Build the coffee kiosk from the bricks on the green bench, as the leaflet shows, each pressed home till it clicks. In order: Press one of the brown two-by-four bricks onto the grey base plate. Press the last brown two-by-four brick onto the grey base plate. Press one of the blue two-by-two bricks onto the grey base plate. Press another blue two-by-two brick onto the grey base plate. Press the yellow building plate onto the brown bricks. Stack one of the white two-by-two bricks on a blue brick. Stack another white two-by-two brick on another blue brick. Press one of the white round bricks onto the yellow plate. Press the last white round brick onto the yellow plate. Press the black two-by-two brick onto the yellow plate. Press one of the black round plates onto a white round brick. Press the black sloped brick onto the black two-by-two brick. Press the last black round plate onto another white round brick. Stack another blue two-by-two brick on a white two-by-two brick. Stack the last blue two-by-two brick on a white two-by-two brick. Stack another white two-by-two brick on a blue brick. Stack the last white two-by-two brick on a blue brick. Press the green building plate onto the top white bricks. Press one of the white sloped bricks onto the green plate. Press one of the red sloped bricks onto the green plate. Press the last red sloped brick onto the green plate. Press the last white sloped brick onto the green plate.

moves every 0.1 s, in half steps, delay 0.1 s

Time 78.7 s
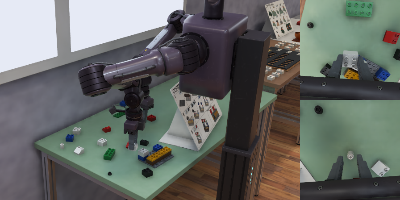C524 R496720692500600500424500565029e538605734 L491708614500600500529500596030e459614553

L572512562500534500500e493510620
L572522562499534498500
L563526555500530500500
L552528547502526499500
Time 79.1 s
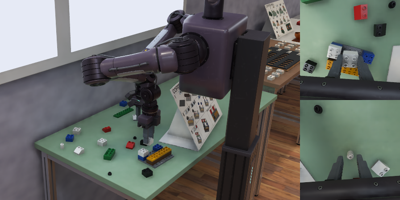C524 R496720692500600500424500565029e538605734 L506710628500600499553501585030e458616579

L538524531502518499500
L523518516502510499500
L510510507
hold
